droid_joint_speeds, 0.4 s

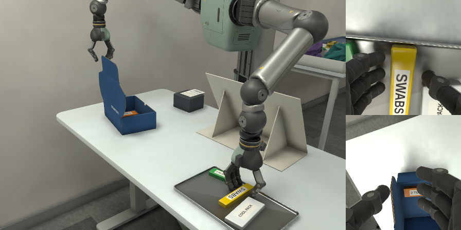R joints 115 24 -124 79 -71 27 -45, 623 -201 1016, 0 0 -100, -99 -13 0, 34, tips 0 -27 145, 23 25 146, 0 25 147, -23 25 147. L joints 92 89 -127 80 -55 6 15, 325 665 775, 0 0 -100, -37 93 0, 47, tips 0 33 145, 23 -31 146, 0 -31 146, -23 -31 146. Torso joints 748. Base. Camera 822 1363 1361, -32 -87 -38, -94 34 2

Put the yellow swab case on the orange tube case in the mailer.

[0.00, 0.00, 0.00, 0.00, 0.00, 0.00, 0.00, 0.73, 0.000, 0.000, 0.000, 0.000, 0.000, 0.000, 0.000, 0.000, 0.000, 0.000, 0.000, 0.000, 0.00, 0.01, 0.01, 0.02, -0.01, -0.01, 0.01, 0.63, 0.000, 0.000, 0.000, 0.000, 0.000, 0.000, 0.000, 0.000, 0.000, 0.000, 0.000, 0.000, 0.000, 0.000, 0.000, 0.000]
